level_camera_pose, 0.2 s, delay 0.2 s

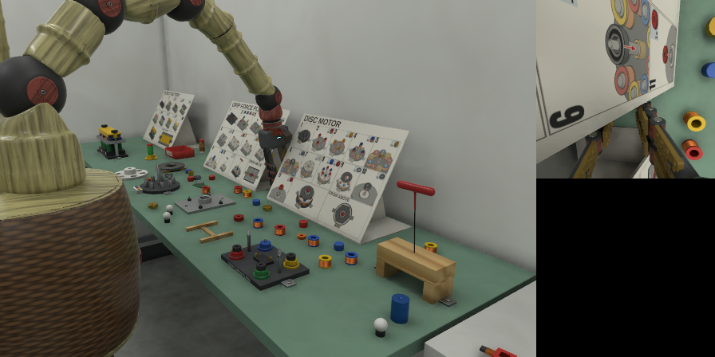R 33 403 1381, 12 99 9, -82 15 -55, 33. Base. Camera 449, 0 28 96, 100 1 0
R508601595512599509418515445033 B500500500

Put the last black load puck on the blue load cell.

R511605597513599509418515445033
